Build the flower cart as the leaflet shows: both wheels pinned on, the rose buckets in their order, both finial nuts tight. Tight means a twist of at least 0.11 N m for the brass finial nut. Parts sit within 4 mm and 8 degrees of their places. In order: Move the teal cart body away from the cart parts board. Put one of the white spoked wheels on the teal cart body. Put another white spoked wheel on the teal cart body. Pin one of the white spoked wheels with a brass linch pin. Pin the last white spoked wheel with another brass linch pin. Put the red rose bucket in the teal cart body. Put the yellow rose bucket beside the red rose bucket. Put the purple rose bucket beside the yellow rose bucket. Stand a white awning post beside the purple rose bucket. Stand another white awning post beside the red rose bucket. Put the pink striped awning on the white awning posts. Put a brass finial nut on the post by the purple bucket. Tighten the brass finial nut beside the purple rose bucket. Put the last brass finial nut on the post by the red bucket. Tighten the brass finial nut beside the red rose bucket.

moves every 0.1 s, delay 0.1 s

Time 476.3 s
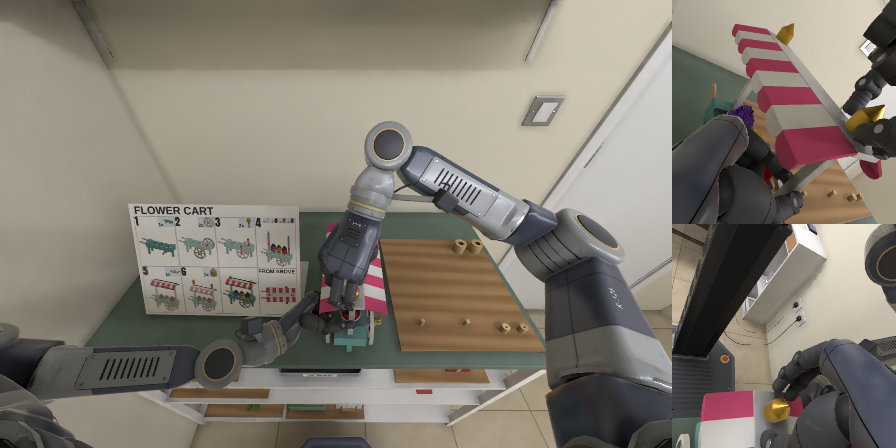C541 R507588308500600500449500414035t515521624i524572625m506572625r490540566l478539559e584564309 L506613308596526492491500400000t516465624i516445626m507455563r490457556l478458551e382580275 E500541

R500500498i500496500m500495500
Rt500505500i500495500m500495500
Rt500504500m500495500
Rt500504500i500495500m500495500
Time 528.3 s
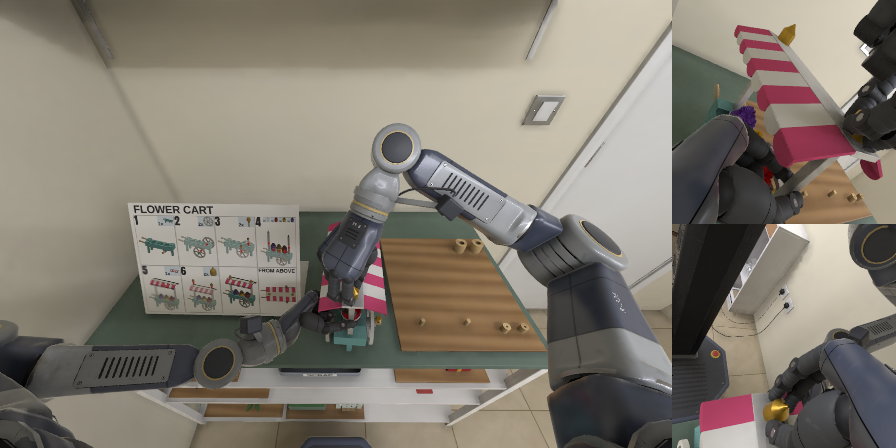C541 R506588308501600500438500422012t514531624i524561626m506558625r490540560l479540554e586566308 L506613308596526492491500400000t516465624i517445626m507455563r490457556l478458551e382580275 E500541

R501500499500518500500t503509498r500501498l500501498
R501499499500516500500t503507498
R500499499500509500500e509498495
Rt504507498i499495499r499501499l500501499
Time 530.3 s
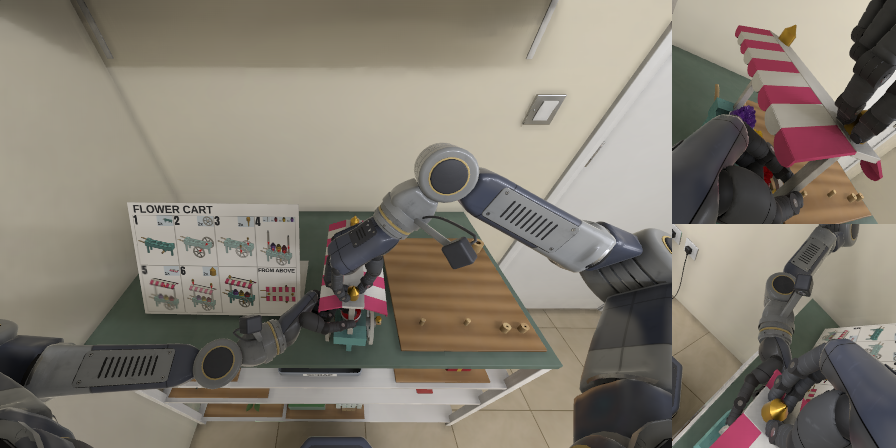C541 R506588308500600500401500483011t514532624i524560625m507557625r490543556l478542551e601563298 L506612308596526492491500400000t516465624i517445626m507455563r490457556l478458551e382579276 E500541

R500499498501509500500
R500499499500503500500
hold
hold
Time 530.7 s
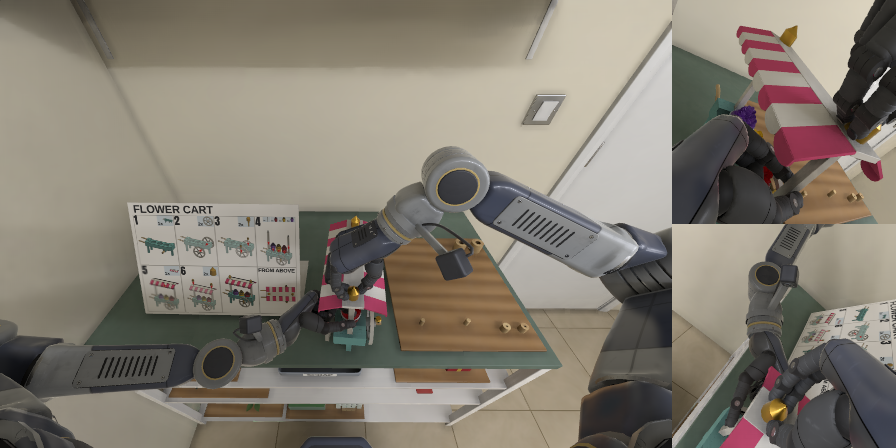C541 R506588308500600500400500495011t513532624i524560625m507557625r490543556l478542551e603560296 L506612308596526492491500400000t516465624i517445626m507455563r490457556l478458551e382579275 E500541

R500500498t507511497
Rt508516495i498491497m499494498
R500499497t508522492i498488496m499491496 Lt503483494
hold
Rt509523492i498486495
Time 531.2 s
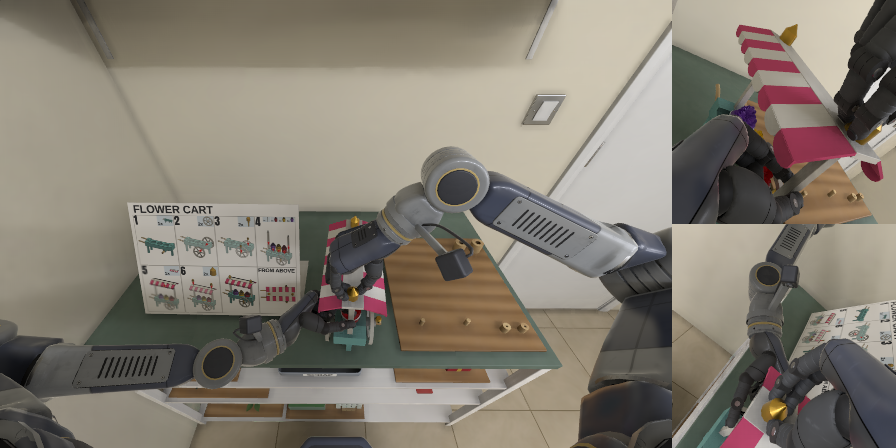C541 R506588308500600500400500494009t514533624i524560626m506554624r490543556l478542551e603561296 L506612308596526492491500400000t516466624i517445626m507455563r490457556l478458551e382579275 E500541

hold
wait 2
Ri496485494m500495498
hold
hold
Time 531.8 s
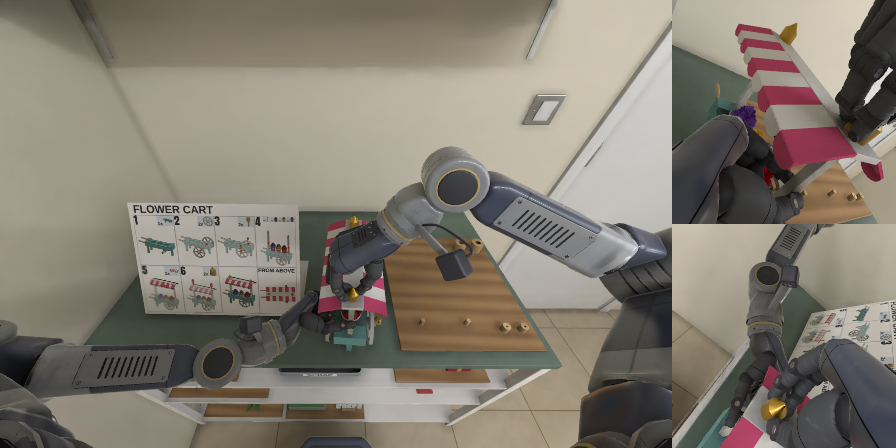C541 R506588308500600500400500495008t514534624i524560626m506553624r490543556l478542551e603561296 L506612308596526492491500400001t516466624i517446626m507455563r490457556l478458551e382579275 E500541

hold
Rt508521492m500496498
Rt504511497i499493498m500498499
Rt500499500i500501500m500501500
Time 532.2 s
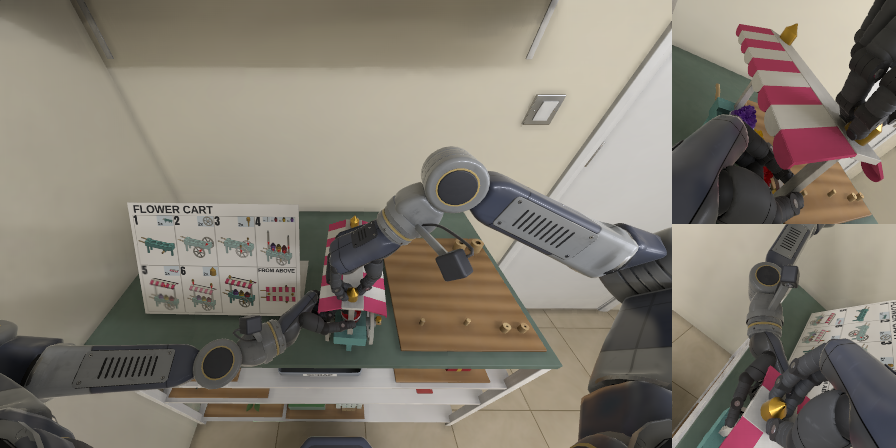C541 R506588308500600500400500494008t514533624i523560626m506553624r490543556l478542551e603561296 L506612308596526492491500400001t516466624i517446626m507455563r490457556l478458551e382579275 E500541

Rt500498500i500502500m500502500
Rt500497500i500503500m500503500
Rt501497500i500504500m500504500
Rt501492500i500508500m500514501r500499502l500499501
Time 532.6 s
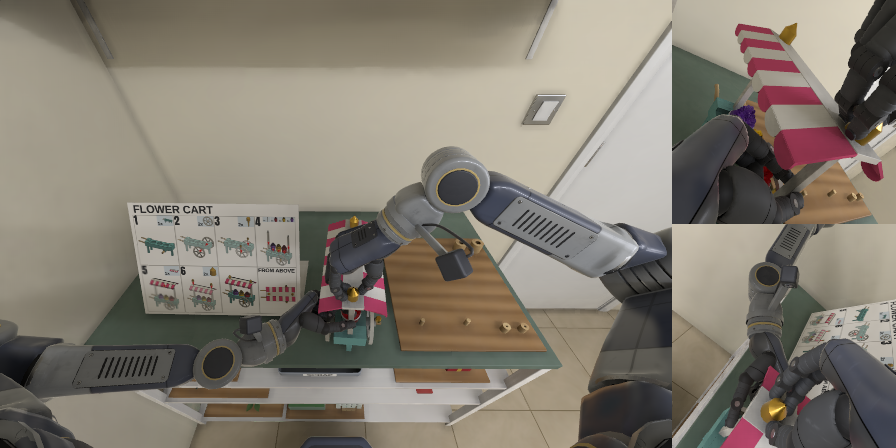C541 R506588308500600500400500495014t513530624i524563626m506555624r490543556l478542551e603560296 L506612308596526492491500400001t516466624i517446626m507455563r490457556l478458551e382579275 E500541

Rt501490500i500508500m500519501r500497504l500499503
Rt501493500m500517501r500498506l501497504
Rt501498500m500506500r500499504l501499505
Rm500499500
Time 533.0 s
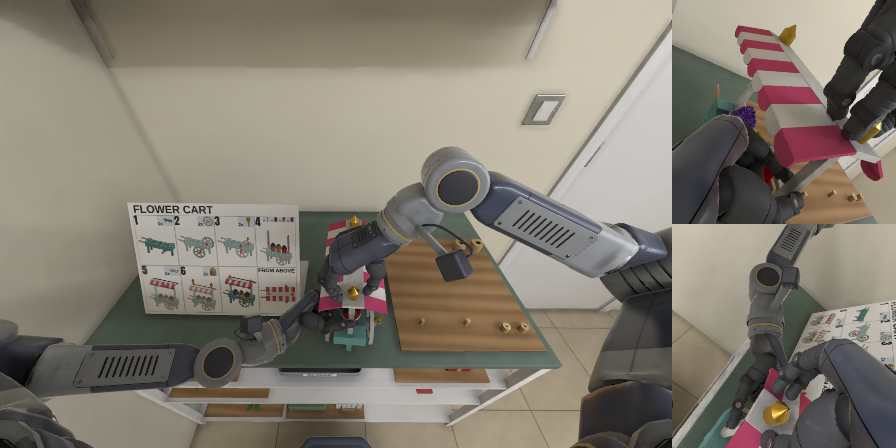C541 R506588308500600500400500495037t515521624i524571626m506574625r490540561l479539554e603560296 L506612308596526492491500400000t517466624i517445626m507455563r490457556l478458551e382579276 E500541

R501498499r500500502l500500503
R500497499
R500497498500496500500r500500502l500500502
R500498498500489500500r500500502
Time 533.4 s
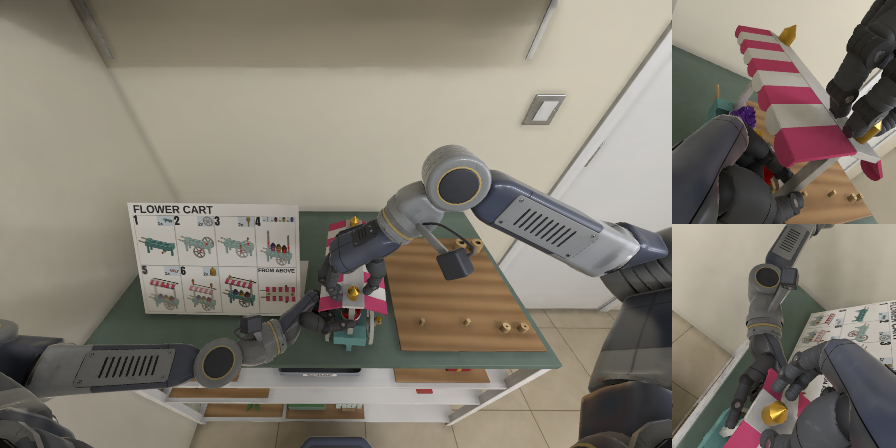C541 R506587308500600500400500494035t515522624i524572626m506572625r490540563l479539558e603560296 L506612308596526492491500400000t516466624i517445626m507455563r490457556l478458551e382579276 E500541

R500500499500481500500r500500502
R500500499500474500500l500500501e485509513
R500500499500470500500
R500500499500468500500
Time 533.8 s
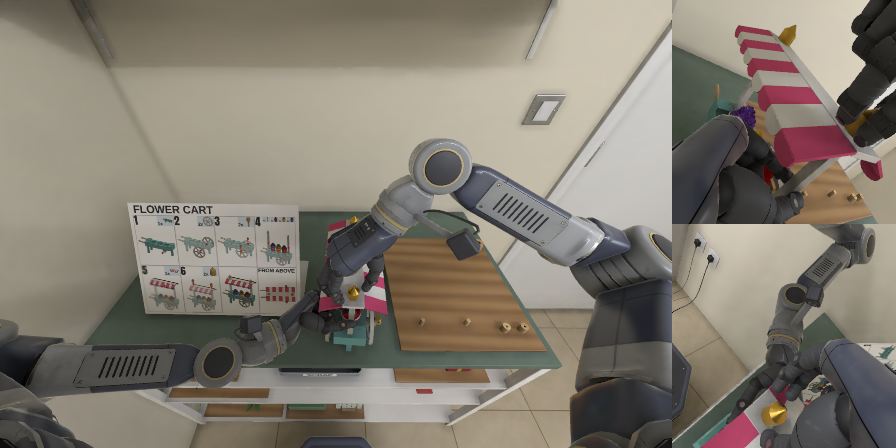C541 R506587307500600500407500462035t515522624i524572626m506572625r490540565l479539559e599564300 L506612308596526492491500400000t516466624i517445626m507455563r490457556l478458551e382579276 E500541

R500500499500468500500e474502517
R500499499500469499500
R500499499500473499500
R500500499500479500500
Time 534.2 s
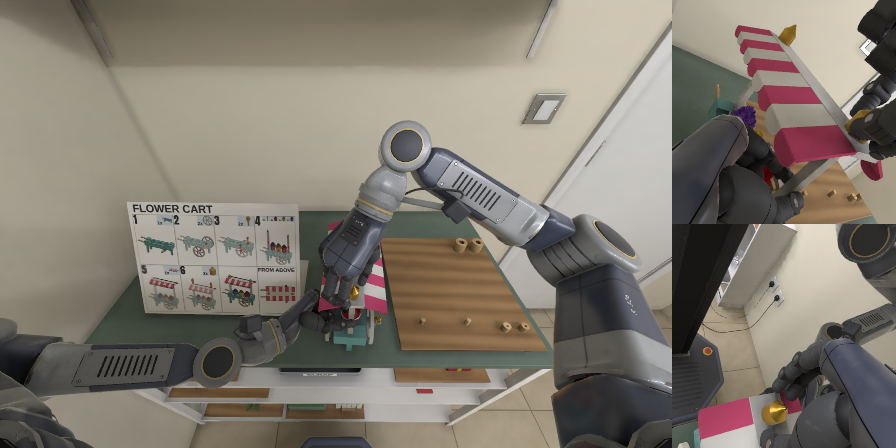C541 R506587307500600500435500424035t515522624i524572626m506572625r490540566l479539560e588565307 L506612308596526492491500400000t517466624i517445626m507455563r490457556l478458551e382579276 E500541

R501501499500487500500e489498505
hold
R501501498
hold
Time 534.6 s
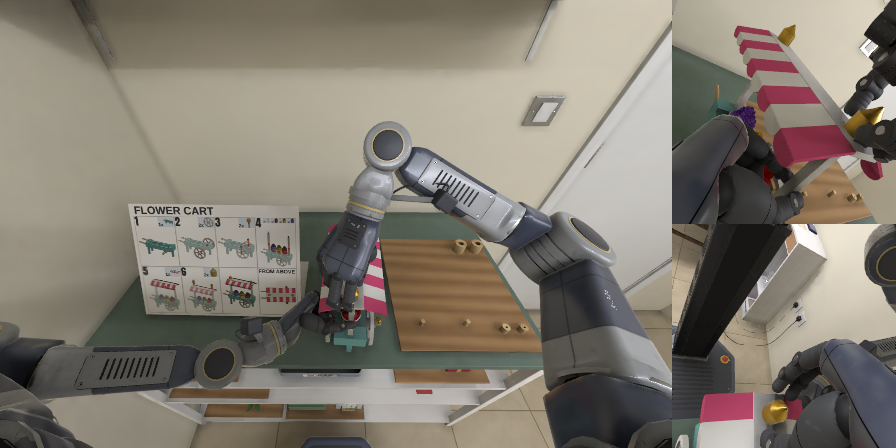C541 R506588307500600500449500414035t515522624i524572626m506572625r490540566l479539560e583565310 L506613308596526492491500400000t517466624i517445626m507455563r490457556l478458551e382580275 E500541

hold
Ri500497499
R500500499t500505500i500493499m500496500
R500501500i500494500
Ri500496500m500496500
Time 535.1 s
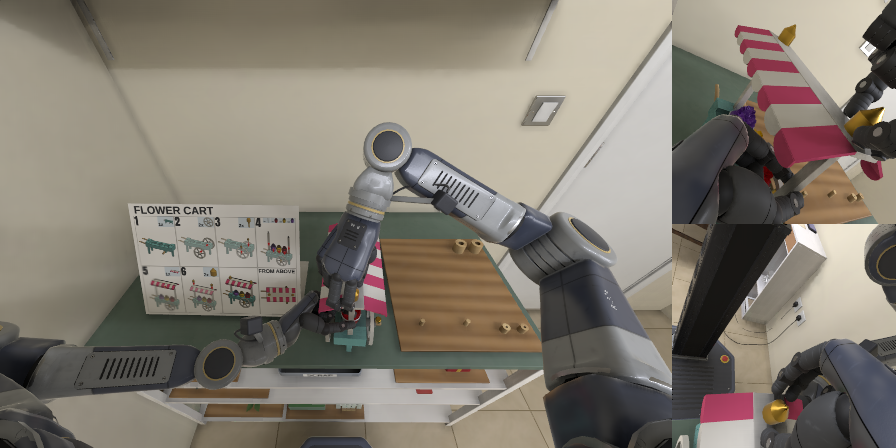C541 R506589307501600500448500414029t515524624i524567625m506570625r490540566l479539560e583566310 L506613308596526492491500400000t517466624i517445626m507455563r490457556l478458551e382580275 E500541

Rt500504500i500496500m500496500
Rt500504500i500495500m500496500
Rt500504500i500495500m500496500
Rt500504500i500495500m500496500
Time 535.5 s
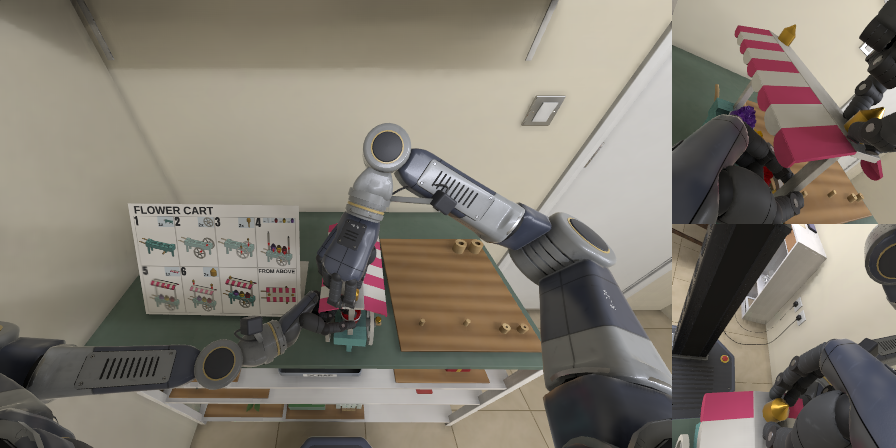C541 R506589308501600500448500414019t515529624i524562626m506565625r490540566l479539560e583566310 L506613308596526492491500400000t517466624i517445626m507455563r490457556l478458551e382580275 E500541

Rt500504500i500499500m500496500
Rt500499500m500496500
Ri499500499m500496500
Rm500496500
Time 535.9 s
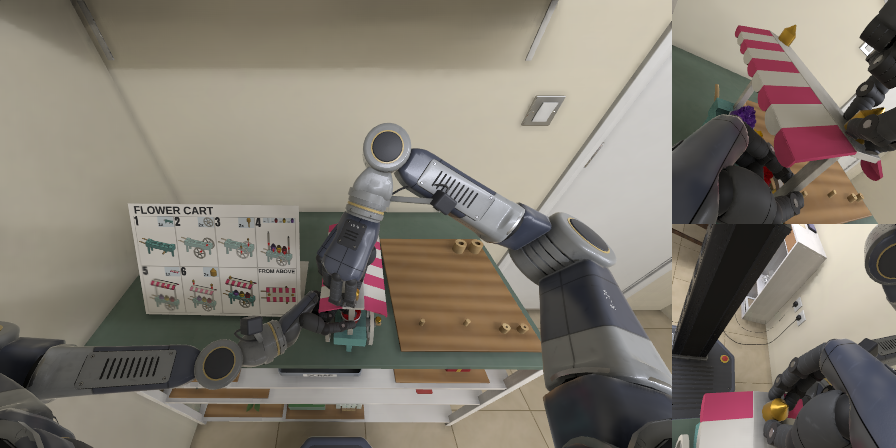C541 R506589308500600500448500415016t515530625i524562626m506560625r490540566l479539560e583566310 L506613308596526492491500400000t517466624i517445626m507455563r490457556l478458551e382580275 E500541

Rm500495500
R501499499500501500500m500498500
R501499499500508500500t500509498i500497499m500498498l500500499
R501499499500515500500t501515496i499494498m500495497r500500497l501500497
R501500499501517500500t501512497
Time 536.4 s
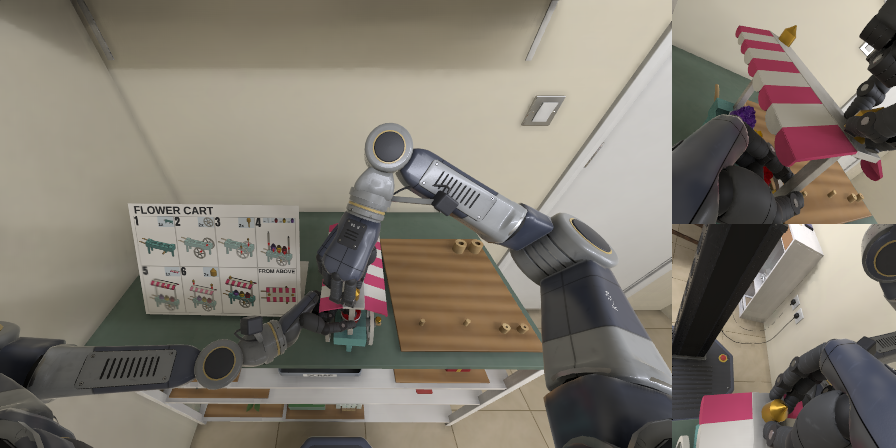C541 R506589308501600500444500417014t515530624i523561625m506558625r490540566l479539560e584566309 L506613308596526492491500400000t517466624i517445626m507455563r490457556l478458551e382580275 E500541

R501499499500517501500t502512496i499494498m500493497e515499492
R500499499500511501500t503514495i499493498m499492496r500500497l500500498
Rt505516495i499492498m499491496l500500498
Rt505518494i498491497m499490495r500500497l500500498
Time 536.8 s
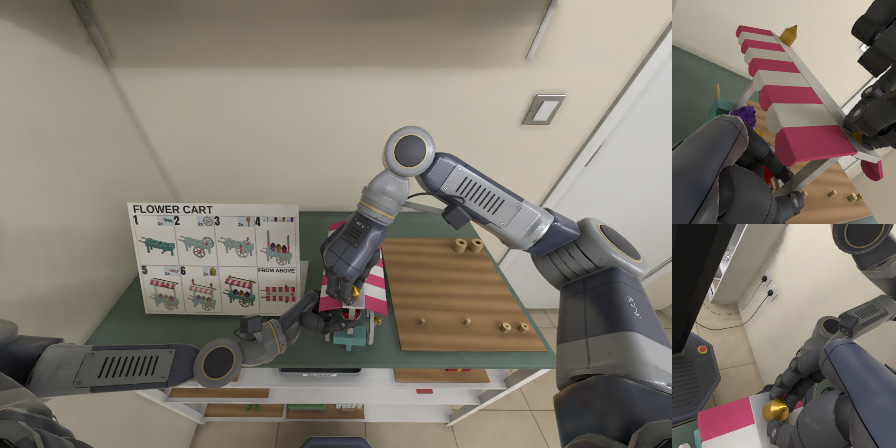C541 R506588308500600500427500432011t513532624i524560625m506558625r490540562l479539556e590565306 L506612308596526492491500400000t517466624i517445626m507455563r490457556l478458551e382579276 E500541

R500499498t506520493i498490496m500492496r500500497l500501498
Rl500501498
Rt506521493i498489497r499501497l500501498
Rl500501498
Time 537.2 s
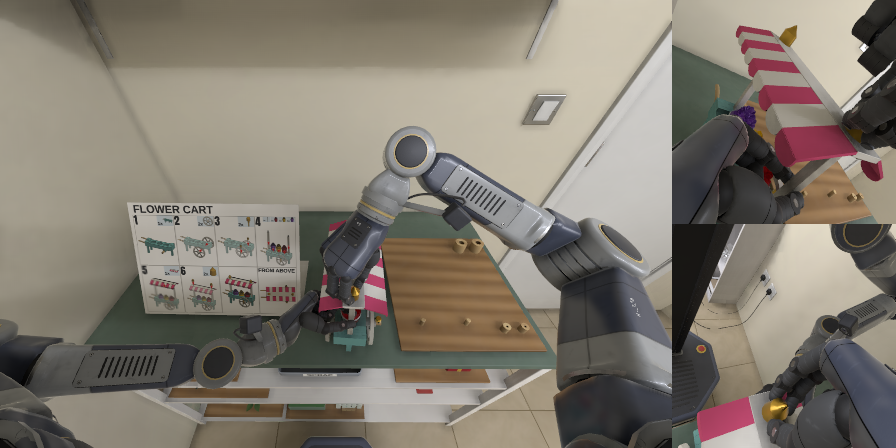C541 R506588308500600500427500432009t513533624i524560625m506555624r491540559l479540554e590565306 L506612308596526492491500400001t517466624i517445626m507455563r490457556l478458551e382579276 E500541

hold
R500499498500506500500
R500499498500514500500i498488495r500502499l500501499
R501499499500518500500
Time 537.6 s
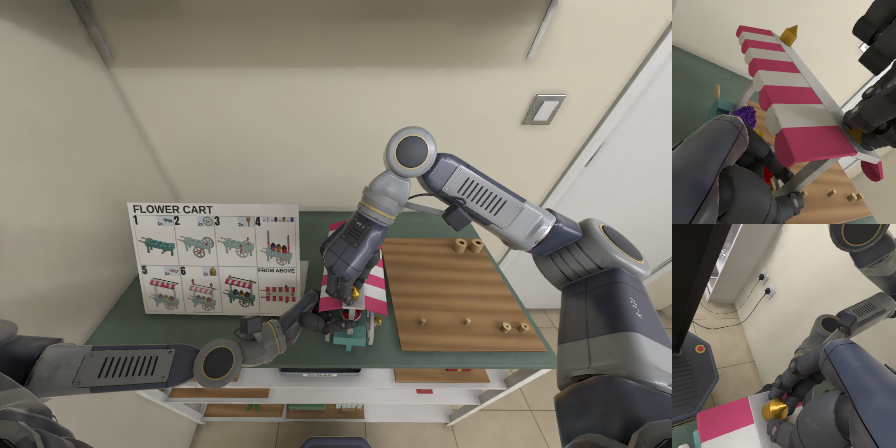C541 R506588308500600500424500435009t513533624i524560625m506555624r490541557l478541552e591565305 L506612308596526492491500400001t517466624i517446626m507455563r490457556l478458551e382579275 E500541

R501499499500518500500t508521492
R501499499501512500500e510496493
R501499499501505500500
hold
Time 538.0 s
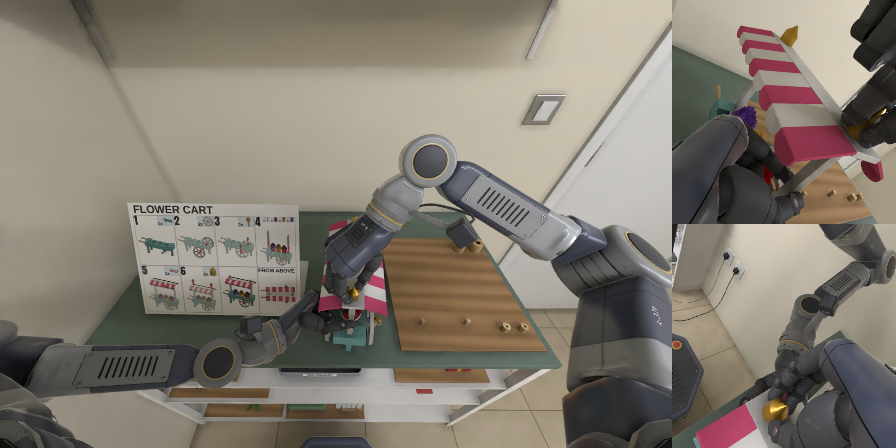C541 R506588308500600500411500454009t512533624i525559625m506556624r490543556l478542551e596565302 L506613308596526492491500400000t517466624i517446626m507455563r490457556l478458551e382580275 E500541

Rt510521493
hold
R500499499500506500500
R500499499500514500500t510521492i496488495m500492497
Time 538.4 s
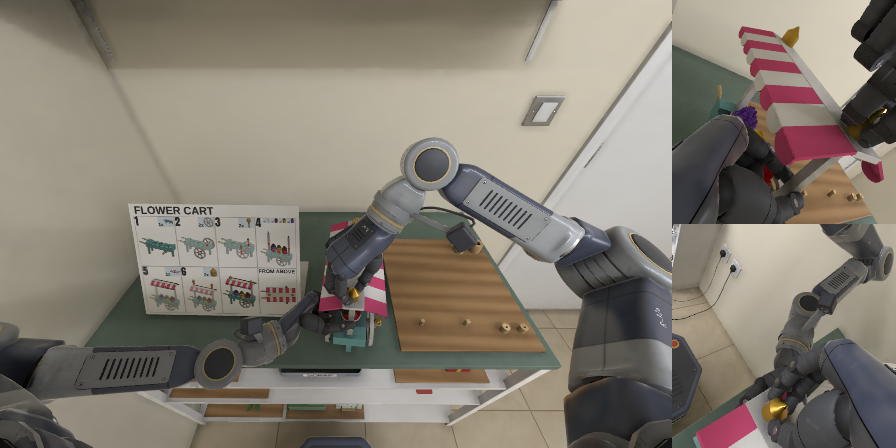C541 R507589308500600500411500455009t513533624i525560625m506556624r490543556l478542551e596566302 L506613308596526492491500400000t517466624i517445626m507455563r490457556l478458551e382580275 E500541

R501499498500518500500
R501499498500518500500e513492490
R501500498500512500500
R500500498500505500500t511522492i497487495m499493497
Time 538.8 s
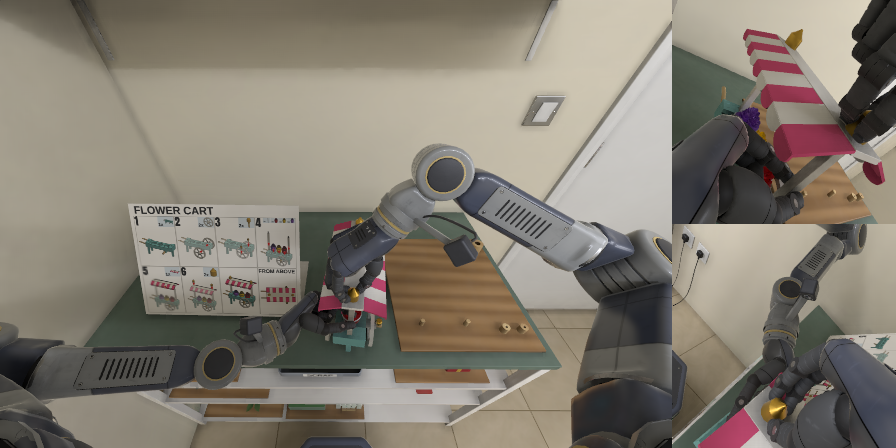C541 R507589308500600500404500474009t513533624i524560625m506555624r490543556l478542551e601564298 L506613308596526492491500400000t517466624i517446626m507455563r490457556l478458551e382580275 E500541

R500499499
hold
hold
hold
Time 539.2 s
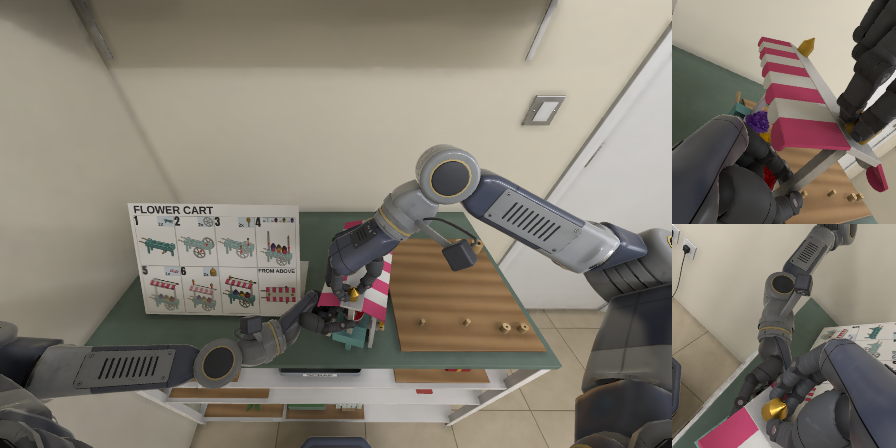C541 R507588308500600500402500481009t514533624i523560625m506555624r490543556l478542551e602563298 L506613308596526492491500400000t516465624i517445626m507455563r490457556l478458551e382580275 E500541

R500499498500508500500
R500499498500516500500
R501499498500519500500
R501499498500518500500e509487491
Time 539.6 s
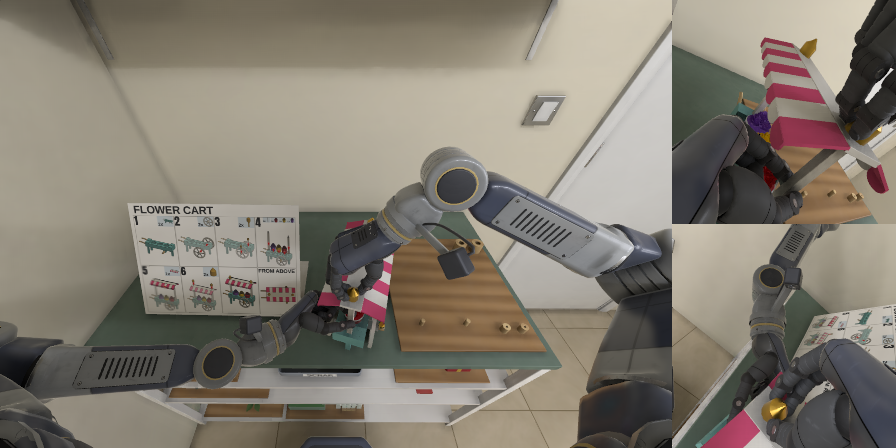C541 R507588308500600500400500495009t514533624i523560625m506555624r490543556l478542551e603561296 L506613308596526491491500400000t516465624i517445626m507455563r490457556l478458551e382580275 E500541

R500499498501511500500
hold
Rt512522492i498486495m500495498
hold
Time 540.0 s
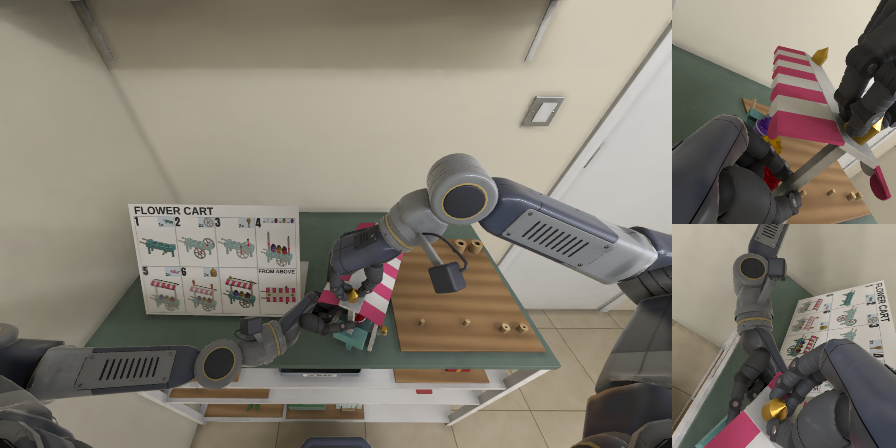C541 R507589308500600501400500508009t514533624i523560625m505555624r490543556l478542551e605559294 L506613308596526491491500400000t515464624i517444626m507455563r490457556l478458551e382580275 E500541

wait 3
Lt504486495i502517493
Lt504489497i501514495
Lt504491497i501512495
R500499498500501500500 Lt503492498i500511496
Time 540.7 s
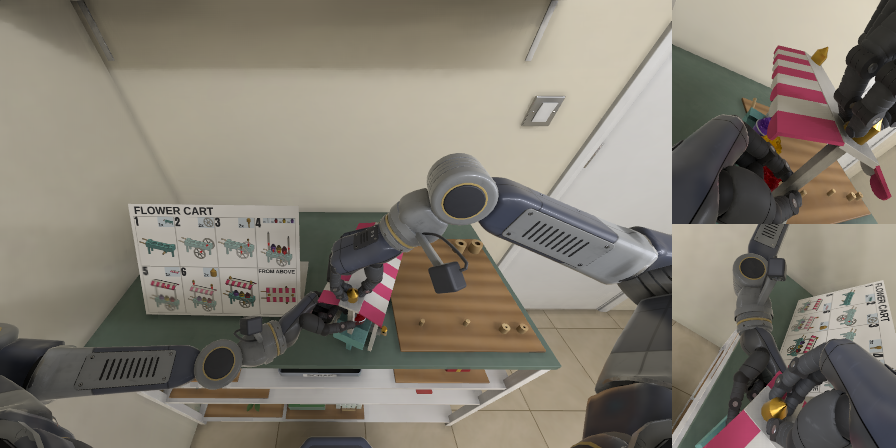C541 R507589308500600501400500508009t514533624i524561625m506555625r490543556l478542551e606559294 L506613308596526491491500400000t515464624i517444626m507455563r490457556l478458551e382580275 E500541

Rt512522491i497485494 Lt504493498i501510496
R500499499 Lt504493498i501509497
Lt503494499i501508498m500500501r500501501
R500499499500499500500 Ll501501501
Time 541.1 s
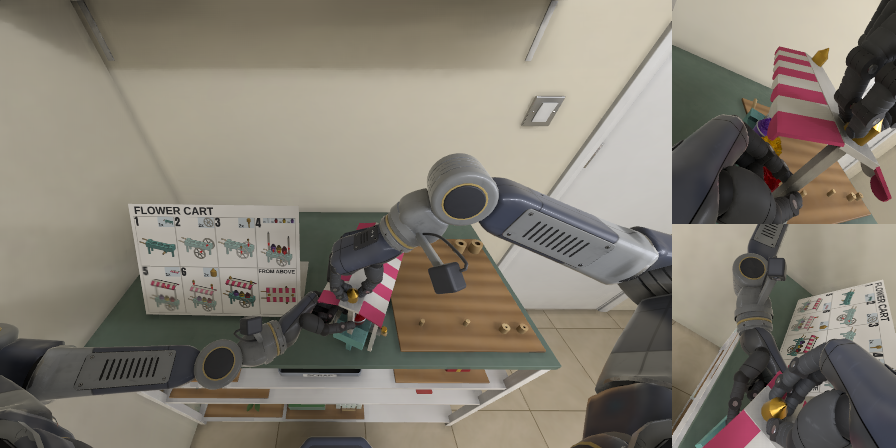C541 R507589308500600501400500508009t514533624i524561625m506555625r490543556l478542551e606558294 L506613308596526491491500400001t515465624i516444626m507455563r490457556l478458551e382580275 E500541

R500499498500496500500 Lt503494499m500500502r500501502
R500499498500493500500
R499499499499490500500 Li501507497
R499499499500489500500 Lm500501501l500500501
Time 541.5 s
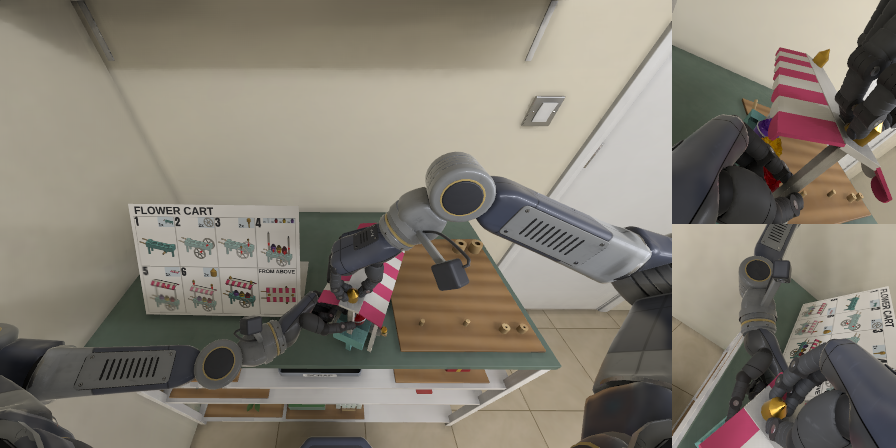C541 R507589308500600501400500504009t515534624i523561625m506554625r490543556l478542551e605560295 L506613308596526491491500400002t516467624i516444626m507455564r490458557l479459552e382580275 E500541

R500499499500490500500 Lt502493498i501506498
R501499498500490500500t509521492i497483494m500497499 Lr500500501
R501500498500490500500
R501500498500489500500t505520492i498482493m500500499
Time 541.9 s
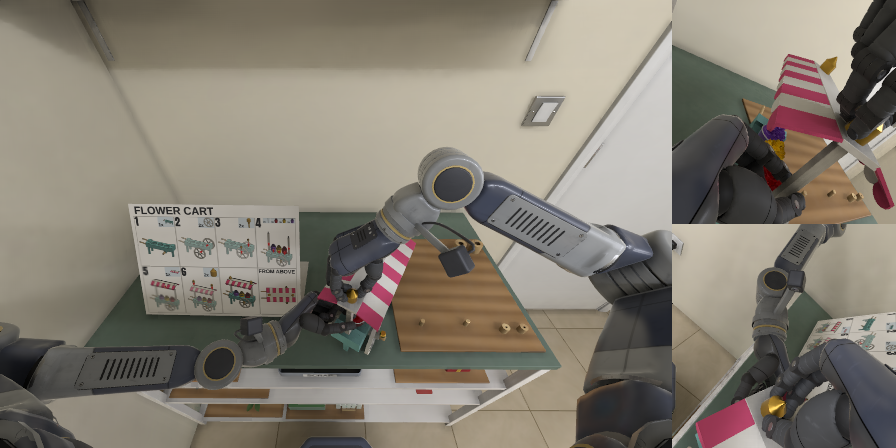C541 R506589308500600500401500485008t519534624i523562625m506552624r490543556l478542551e602563297 L506613308596526492491500400001t517467625i516446625m507456565r490458558l478459553e382580275 E500541

R501500499500489499500e493500506
R500500498500492499500t502520492m500501500
R500500498500494499500
hold
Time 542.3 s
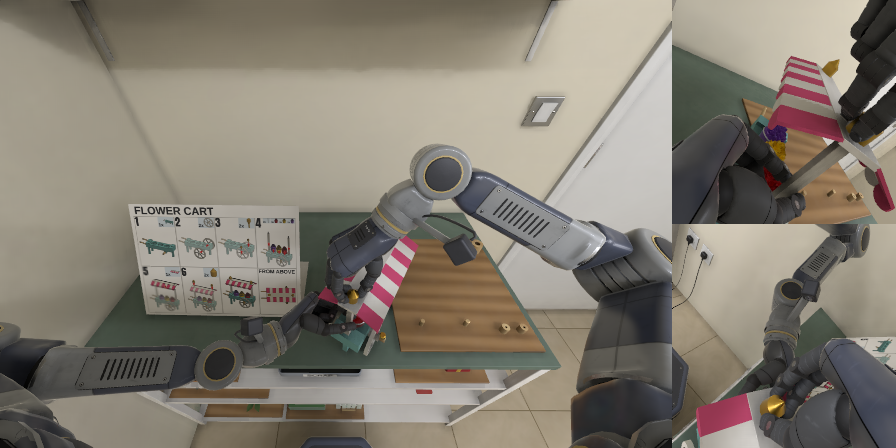C541 R506589308500600500404500470008t522534624i523562626m505552623r490543556l478542551e600564299 L506613308596526492491500400001t517468625i516447625m507456565r490458559l478459553e382581275 E500541

Rt500520493
Lt499492498i500503499m500500501
Rt499520493m501501501
Rt499515495i498486495m500501501
Rt500505498i499495498
Rt500499500i500501500m500501500
Rt500498500i500502500m500502500
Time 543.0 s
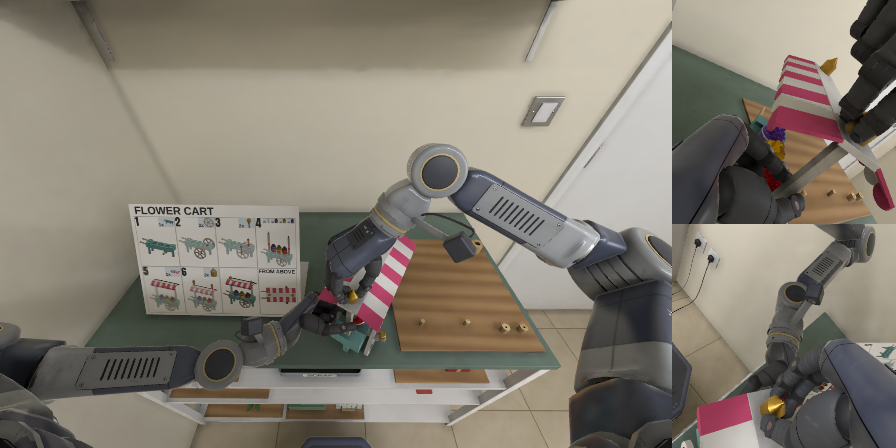C541 R506589308500600500405500468009t521533624i523563626m506553624r490543556l478542551e599564300 L506613308596526492491500400001t517468625i516447625m507456566r490458559l478459553e382581275 E500541

Rt500497500i500503500m500504500
Rt501496500i500504500m500505500
Rt498489500i500511500m500519501r500498504l501498502
Rt496490500i501510499m500523501r500499504l500499503 Lt499492498
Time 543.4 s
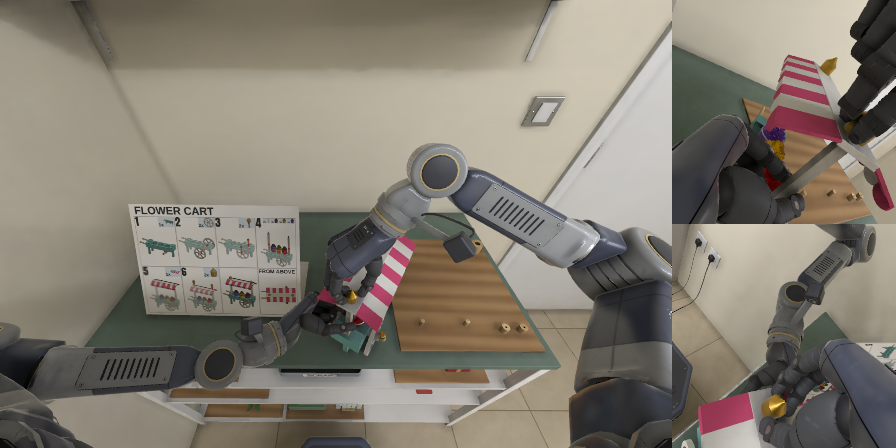C541 R506589308501600500405501468016t521530624i523567626m505555623r490543556l478542551e599564300 L506613308596526492491500400001t516468625i516447625m507456566r490458559l478459553e382581275 E500541

Rt495493500i501505500m501523501r500498507l501498505 Li500502499
Ri501499500m501507501l500499503
Rm501498501r500500504l501498503 Lt500496499i500502499m500500501r500500501l501501501
R501499499t499500500m500494501r500500502l501499503
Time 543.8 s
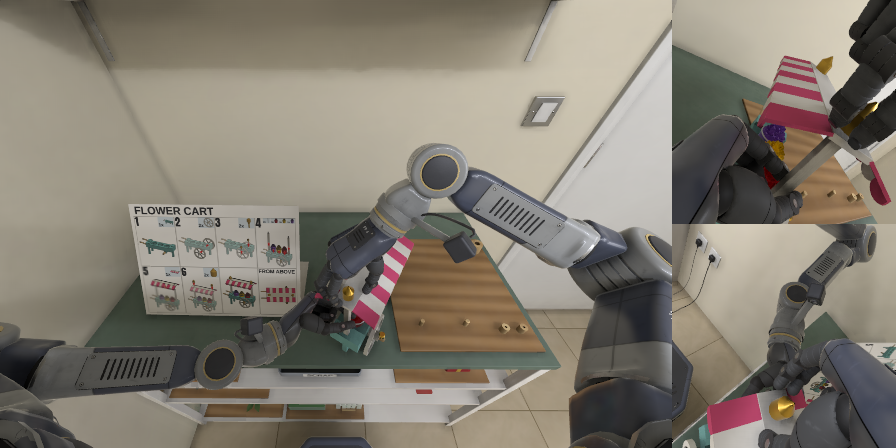C541 R506589308501600500405501468041t516521624i524575626m506579625r490540563l479540556e599564300 L506613308596526492491500400000t516465624i516447625m507456566r490458559l478459553e382581275 E500541

R501498498m500496500r500500502 Lm500500501r500501501
Rl500500502 Ll500500501
Rr500500501
hold
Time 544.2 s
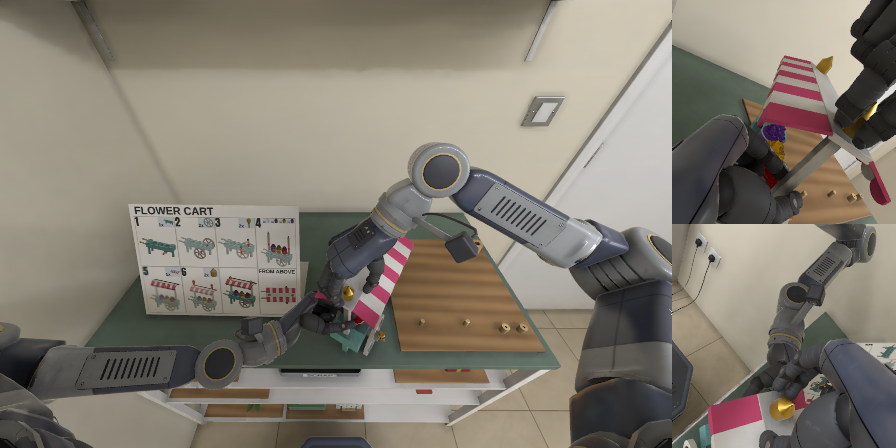C541 R507589307501600500405501468038t515520624i524573626m506573625r490541566l479539559e599564300 L506613308596526492491500400000t516465624i516447625m507456567r490459560l479460555e382581275 E500541

hold
R501495499
R501489499
R501484499
R500482499
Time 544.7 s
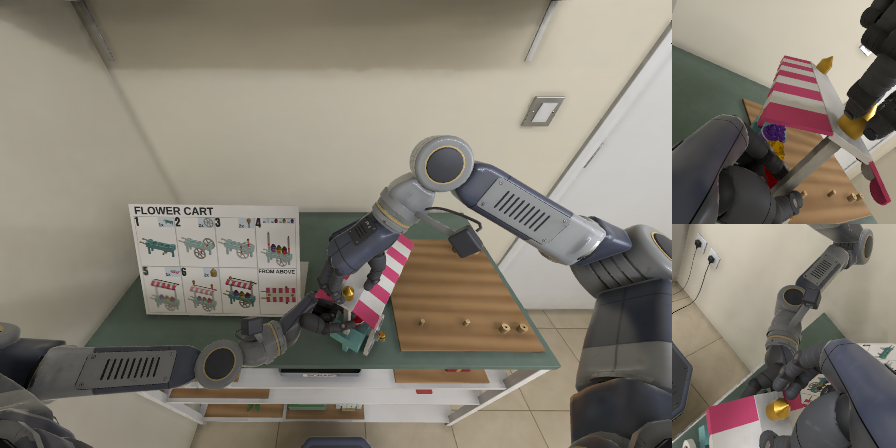C541 R507586307501600500405501468038t515520624i524573626m506573625r490541566l479539559e599563300 L506613308596526492491500400000t516465624i516447625m507456567r490459560l479460555e382581275 E500541

R499483499
R499486499e498489501
R502492499500501500500
R505498500499502500500
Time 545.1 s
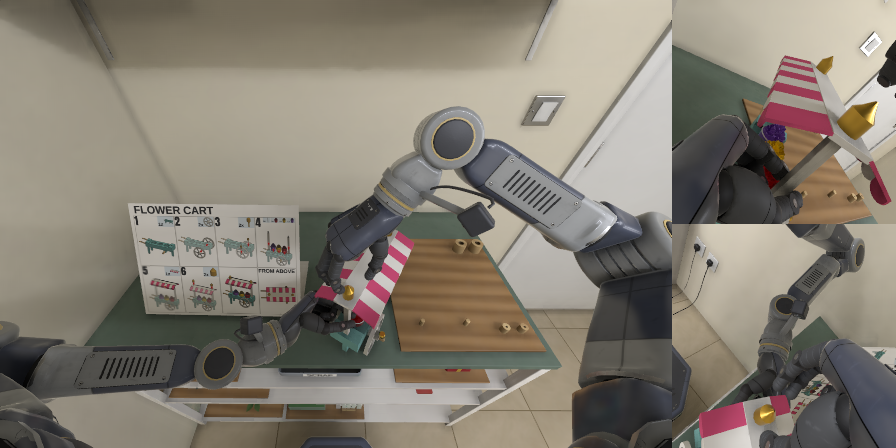C541 R507578308501600500405501468038t515520624i524573626m506573625r490541566l479539559e598558301 L506613308596526492491500400000t516465624i516447625m507456567r490459560l479460555e382580275 E500541

R509500502497504501500
R513501504496507501500
R517501505496509500500
R519500505495510500500
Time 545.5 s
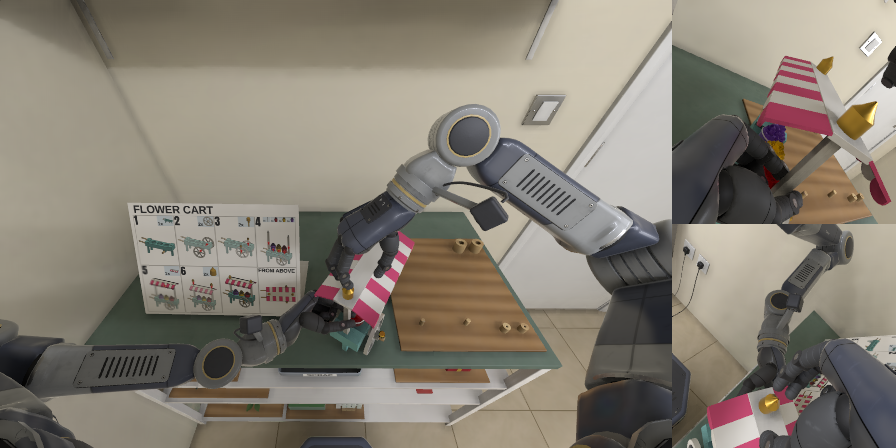C541 R511578309500600495403499476038t515520624i524573626m506573625r490541566l479539559e601559298 L506612308596526492491500400000t516465624i516447625m507456567r490459560l479460555e382579276 E500541

R521500505494512500500 Lm500500501
R523501506493513500500e519504481
R525500506493514501500
R526499506492515501500
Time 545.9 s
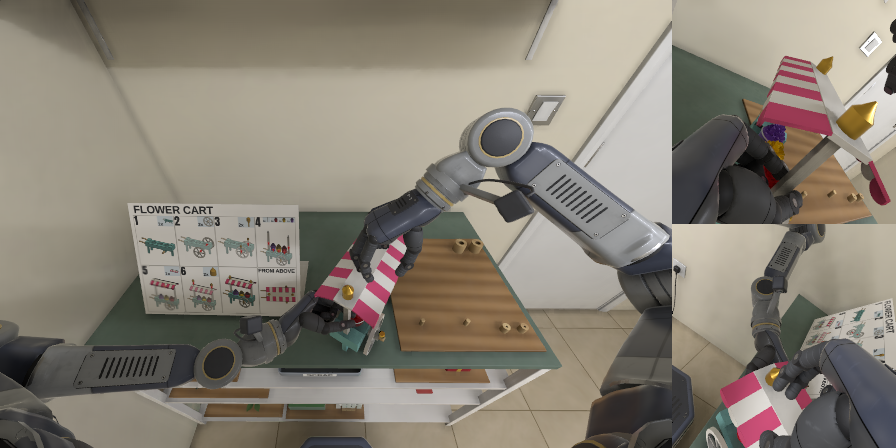C541 R521579311497599486400497495038t515520624i524573626m506573625r490541566l479539559e608562291 L506613308596526492491500400000t516465624i516447625m507456568r490459560l479460555e382580275 E500541

R527500506492516500500
R527501507492516500500e515502478
R526501508492516501500
R524501507492517501500
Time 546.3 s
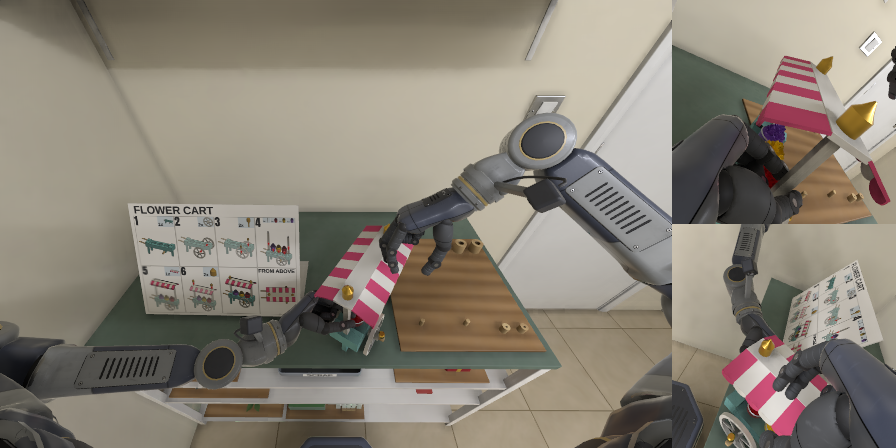C541 R532579314491596475402496520038t515520624i524573626m506573625r490541566l479539559e615564281 L506613308596526492491500400000t516464624i516447625m507456568r490459560l479460555e382580275 E500541

R523501507493517501500
R521501507493516501500
R518501507494514501500e507499485
R515501506495513501500
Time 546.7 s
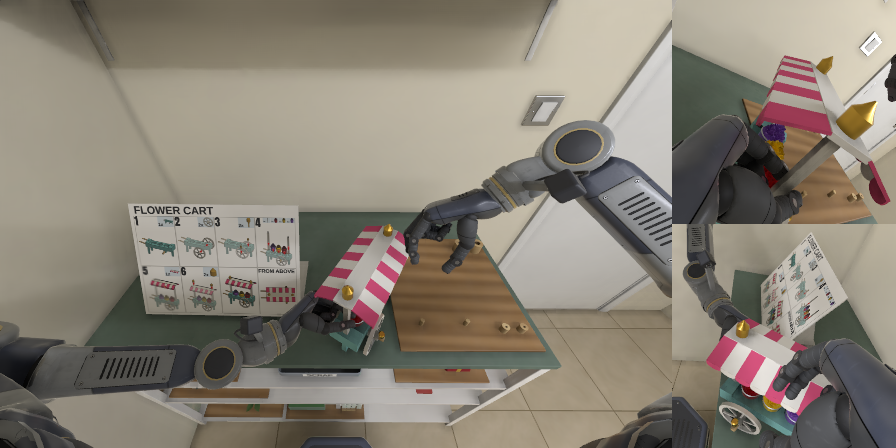C541 R542580318482593467410498544038t515520624i524573626m506573625r490541566l479539559e620566272 L506613308596526492491500400000t516464624i516447625m507456568r490459560l479460555e382580275 E500541

R511500506496513501500
R508501506496512501500
R506502505497511501500
R505503504497511502500
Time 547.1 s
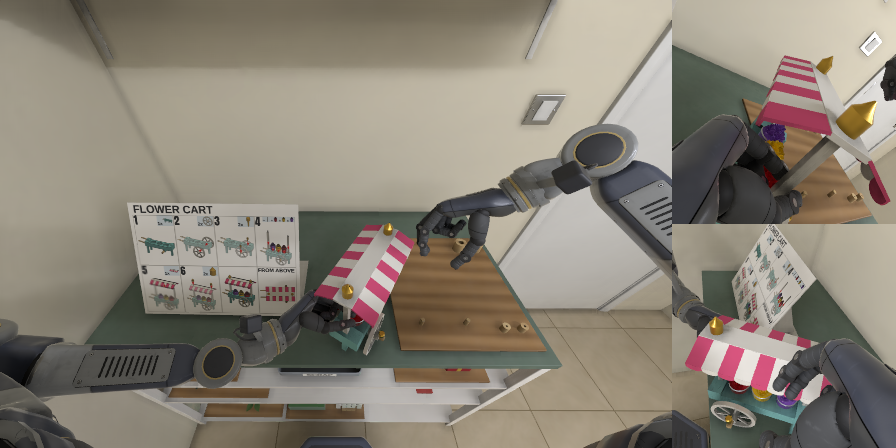C541 R547579321473590466420500561038t515520624i524573626m506573625r490541566l479539559e622566267 L506612308596526492491500400000t516464624i516447625m507456568r490459560l479460555e382579276 E500541

R504505503498511502500e503502489
R504506503498511502500
R503507503498511503500
R503508504498511503500 Lt500497499
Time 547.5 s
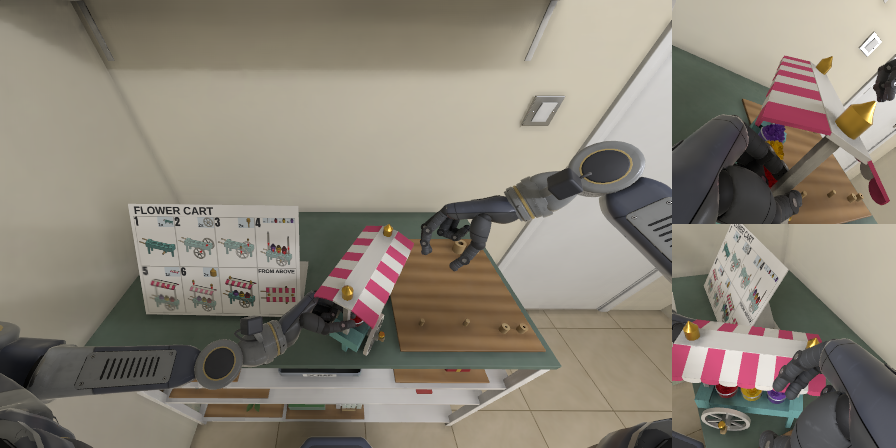C541 R548583323465588467432500573038t515520624i524573626m506573625r490541566l479539559e624568262 L506613308596526492491500400000t516464624i516447625m507456568r490459560l479460555e382580275 E500541

R503508504498511504500
R503510504498512504500e502506487
R503512503498512504500
R503512502498512504500
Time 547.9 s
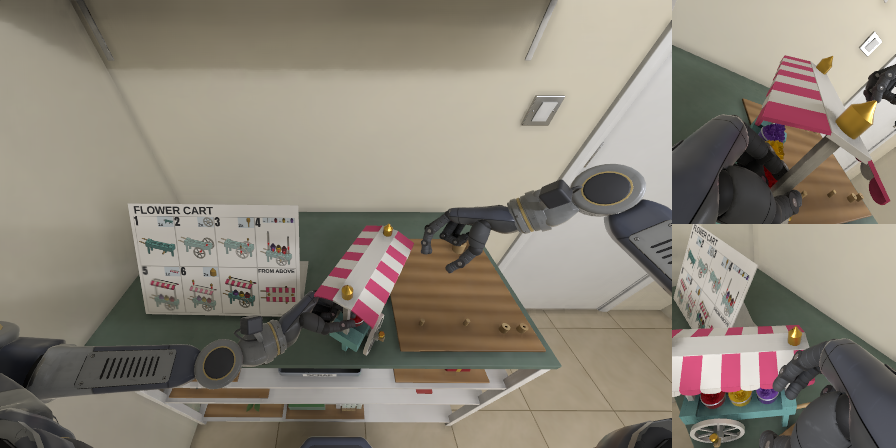C541 R549587325454584472446499584038t515520624i524573626m506573625r490541566l479539559e624571256 L506613308596526492491500400000t516464624i516447625m507456568r490459560l479460555e382580275 E500541

R503513503498512505500
R503513503498513505500
R503514503498513505500
R503516502499513505500e499512483
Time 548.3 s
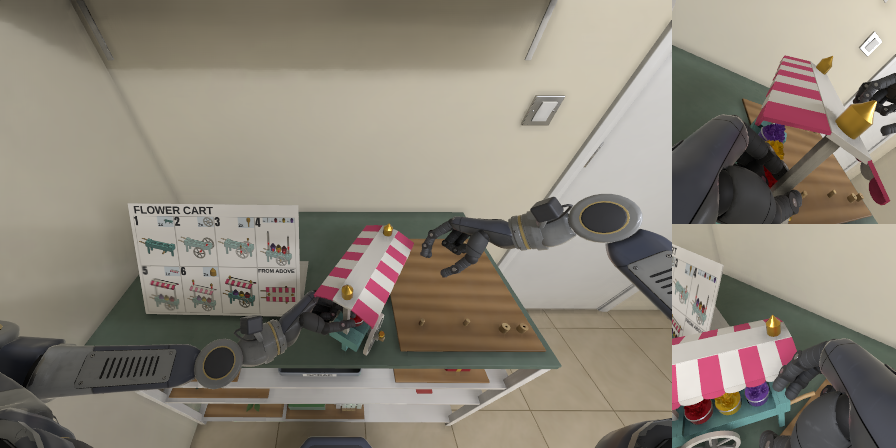C541 R550593327443579479463498593038t515520624i524573626m506573625r490541566l479539559e625577249 L506613308596526492491500400000t516464624i516447625m507456568r490459560l479460555e382580276 E500541

R503517502499513506500
R502517503499513506500
R501518502499514506500
R502519501499514506500e495512480
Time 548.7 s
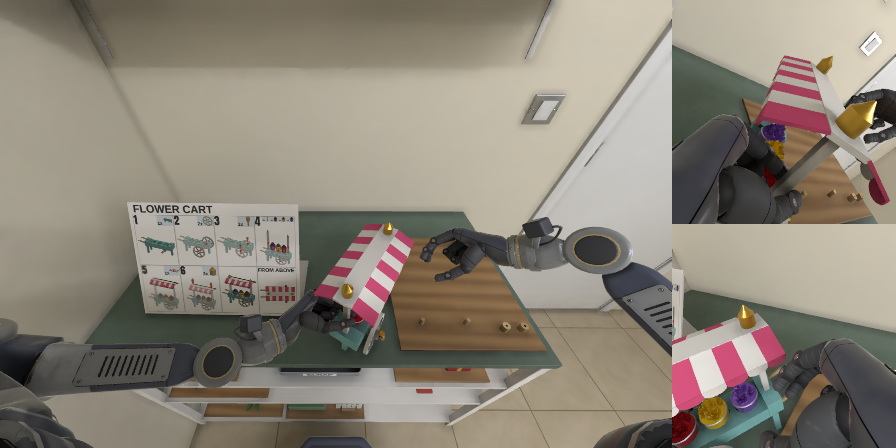C541 R551599329433573490483498598038t515520624i524573626m506573625r490541566l479539559e624582241 L506612308596526492491500400000t516464624i516447625m507456568r490459560l479460555e382579276 E500541

R501519502499514507500
R501519502499514507500
R501520502500514506500
R501520502500514506500
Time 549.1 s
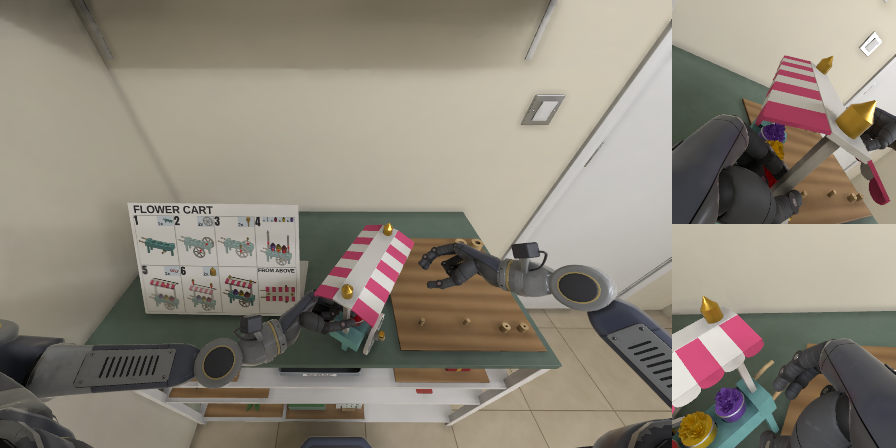C541 R552608331425566504505499600038t515520624i524573626m506573625r490541566l479539559e621589233 L506612308596526492491500400000t516464624i516447625m507456568r490459560l479460555e382580276 E500541

R501518501500513506500
R500515501500511505500e492510487
R500512501500508504500
R500509500500506503500
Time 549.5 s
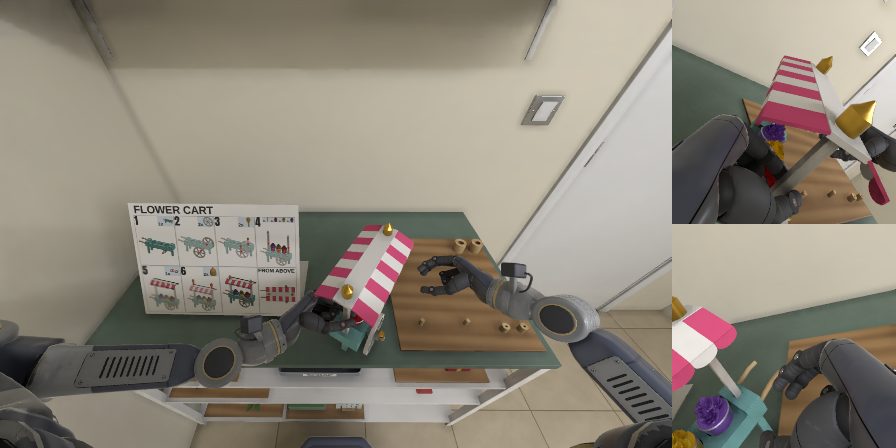C541 R552616333421559519523500597038t515520624i524573626m506573625r490541566l479539559e617596226 L506613308596526492491500400000t515464624i516447625m507456568r490459560l479460555e382580276 E500541

hold
R500500499500501500500
hold
hold
